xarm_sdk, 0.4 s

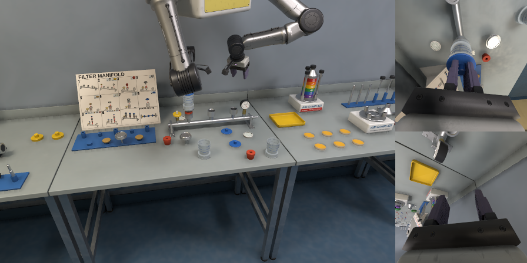R -10 -209 280, 9 -41 -91, 98 21 0, 53. L 117 36 232, 0 0 -100, -58 82 0, 15. Base. Camera -786 846 732, 61 -59 -52, -70 -71 -1
right.set_servo_cartesian([-9.7, -209.3, 279.5, 180.0, 25.0, 102.0])
right.set_gripper_position(483)
left.set_servo_cartesian([116.6, 35.5, 232.4, -179.8, 0.0, -144.7])
left.set_gripper_position(132)
base.move(0.0, 0.0, 0.0)

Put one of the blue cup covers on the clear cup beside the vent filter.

right.set_servo_cartesian([-9.8, -209.3, 279.6, 180.0, 25.0, 102.0])
left.set_servo_cartesian([116.9, 35.5, 228.4, -179.8, 0.0, -144.7])
left.set_gripper_position(1)
base.move(0.0, -0.1, 0.0)
